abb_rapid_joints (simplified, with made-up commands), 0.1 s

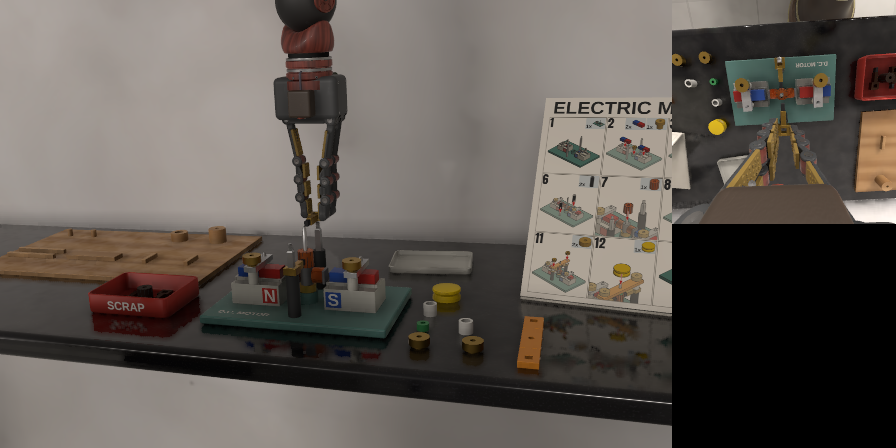R joints 47 35 29 69 0 47 150, 494 -499 141, -1 0 -100, 29 96 0, 17. Torso joints 397. Camera -516 -565 376, 97 4 -26, 3 -100 -5
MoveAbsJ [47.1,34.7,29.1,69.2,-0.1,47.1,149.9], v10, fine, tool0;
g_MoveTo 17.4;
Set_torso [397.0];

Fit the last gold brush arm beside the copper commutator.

MoveAbsJ [47.2,34.8,29.3,69.3,-0.1,46.7,149.9], v10, fine, tool0;
g_MoveTo 11.8;
